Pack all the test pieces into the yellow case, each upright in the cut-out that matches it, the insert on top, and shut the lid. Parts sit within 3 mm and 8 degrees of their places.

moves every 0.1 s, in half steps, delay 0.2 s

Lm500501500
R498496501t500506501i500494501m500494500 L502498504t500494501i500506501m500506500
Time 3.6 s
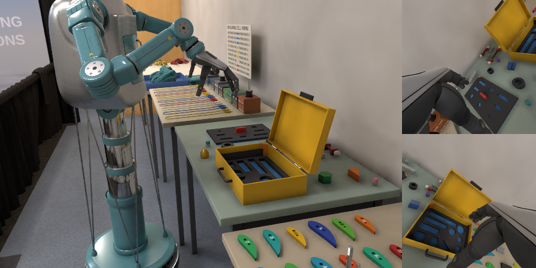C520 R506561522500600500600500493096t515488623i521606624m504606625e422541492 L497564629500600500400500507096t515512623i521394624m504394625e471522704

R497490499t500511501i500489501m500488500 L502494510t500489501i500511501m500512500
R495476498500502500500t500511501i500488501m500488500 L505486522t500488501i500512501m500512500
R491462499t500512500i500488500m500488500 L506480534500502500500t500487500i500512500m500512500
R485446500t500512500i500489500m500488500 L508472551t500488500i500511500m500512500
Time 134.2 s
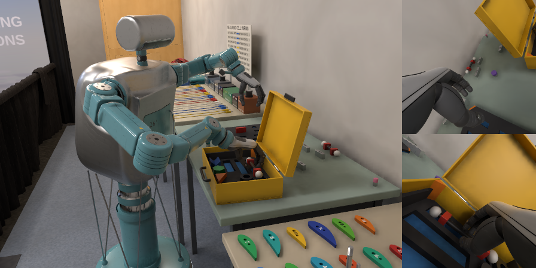C520 R536631527529596504595471512014t516535622i522563625m505564624e460587460 L547595612500600499409501541050t515486625i521421625m504421625e499560690

R497506493502500473500t500503500i499495499m500499500
R502508495503500471500t500509498i500492498m500496499e469536493
R507508497503500475500t500510497i500492498m500496499e478528498
R509504501t498492502i500505501m500501501
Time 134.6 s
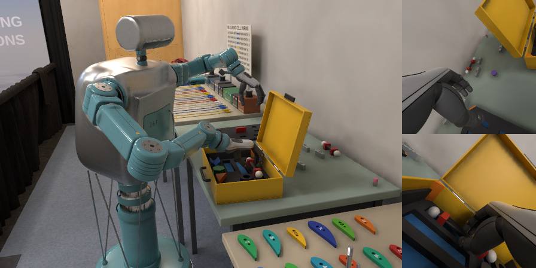C520 R536631526541591505590458511012t517535623i521561625m504564625e456591459 L547594612500600499409501541050t515486625i521421625m504421625e499560690

R507502501t498489503i500506501m500502501
Rt498488503i500506501
R504504500t499490502i500502500
Rt499490502i500499500
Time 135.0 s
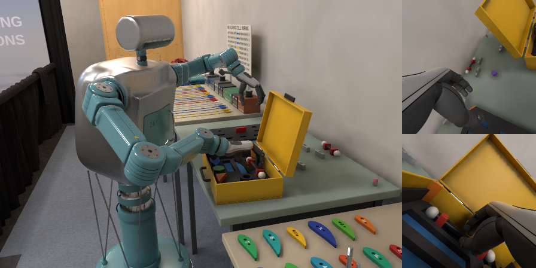C520 R538631526549587506586451511013t515535623i521563625m504563625e454594459 L547594612501600499409501541050t515486625i521421625m504421625e499560690

Rt499490502
R502508499t499490502
Rt499490502
Rt499490502 L502500499
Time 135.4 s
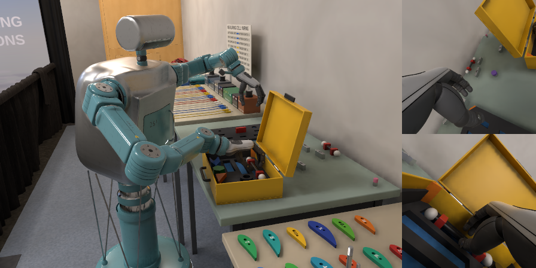C520 R539630526549587506586451511017t515532624i521564625m504563625e454594459 L547595612500600499409501541050t515486625i521421625m504421625e499560690

Rt499489502m500502501
Rt500494501i500498500m500499501
R502506499t500503499i500497499m500499500
R503504501t501506498i500496499
R504502505t501506499m500499499
R503500507
R503498507t501505499
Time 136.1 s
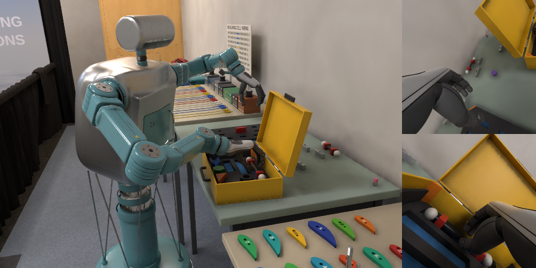C520 R539630526548587506587451511013t515533624i521561625m504562625e454594459 L547595612500600500409501541050t515486625i521421625m504421625e499560690

R504500509
R504502509
R504502509
R503502507
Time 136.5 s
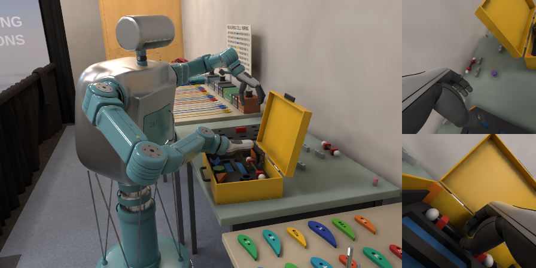C520 R539630527548587505587451511012t513533624i521559624m504561625e455594460 L547594612501600500409501541050t515486625i521421625m504421625e499560690

hold
hold
R502492499503498497500
R501484493502498495500
R504474472503500490500t503505499i500499500m500499500
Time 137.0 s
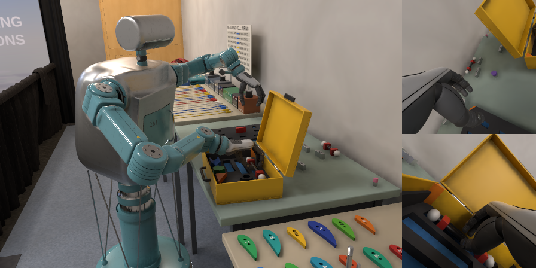C520 R538630528548587505587451511012t511533623i521559624m504561625e455595460 L547594612501600500409501541050t515486625i521421625m504421625e499560690

R508470451502500488500
R510480440501500491500t501503500i500498500
R512494439t500495502i500502501m500500501e471478471
R510504457
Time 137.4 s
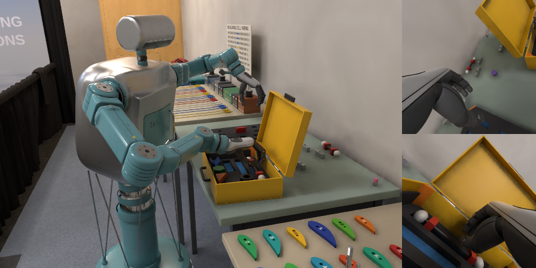C520 R539626522553584507584446510007t515538623i521559624m504561625e451593456 L547595612500600499409501541050t515486625i521421625m504421625e499560690

R504510479
R500512496
R500508500
hold
